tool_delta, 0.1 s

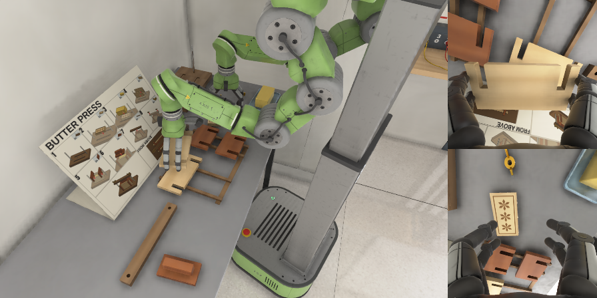R 9 739 915, -1 100 0, 100 1 -4, 82, tips 18 -49 147, 18 49 147, -18 49 147, -18 -49 147. L -152 735 677, -1 100 0, -7 0 -100, 126, tips 18 87 138, 18 -88 138, -18 -88 138, -18 87 138. Base. Camera 819, 0 74 68, 100 0 0

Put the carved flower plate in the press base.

R501491504499500500501t500500500i500500500m500500500r500500500 L491500505500501500500t500481508i500525510m500524510r500475510 B514508500
